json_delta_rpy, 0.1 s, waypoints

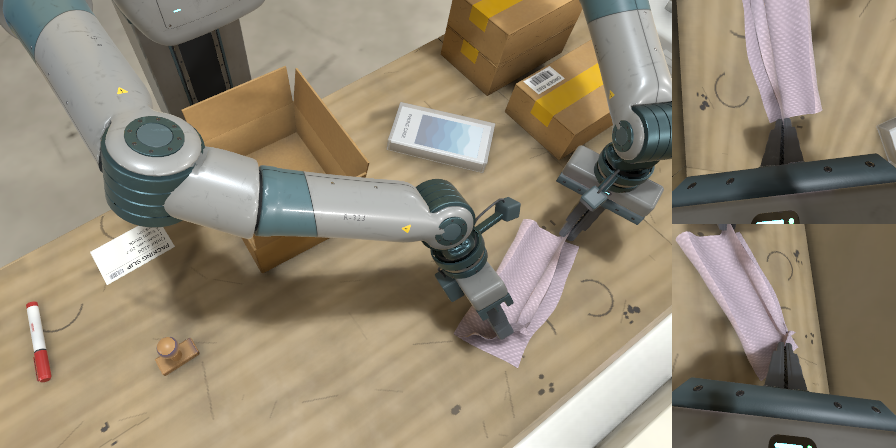R 825 84 41, 51 23 -83, 85 -30 44, 2. L 767 304 30, 0 -1 -100, -95 -31 0, 3. Camera 885 -258 809, -40 27 -88, 57 82 -1

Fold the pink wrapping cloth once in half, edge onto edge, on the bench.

{"right": {"position": {"x": 1.6, "y": -2.1, "z": 0.1}, "rotation": {"roll": -2.1, "pitch": -0.5, "yaw": -0.5}, "grip": 0.00}, "left": {"position": {"x": -0.5, "y": 1.9, "z": -0.2}, "rotation": {"roll": 0.4, "pitch": 0.2, "yaw": 0.0}}}
